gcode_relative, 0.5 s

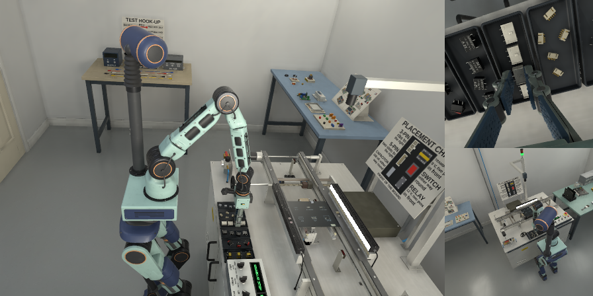R 389 13 2, 0 0 -100, 2 100 0, 19. Base. Camera 118 -1007 1066, 13 84 -53, 99 -10 9

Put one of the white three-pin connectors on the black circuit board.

G91 G1 X26.6 Y27.1 Z47.0 A-8.7 B-6.7 C4.0 S14.5
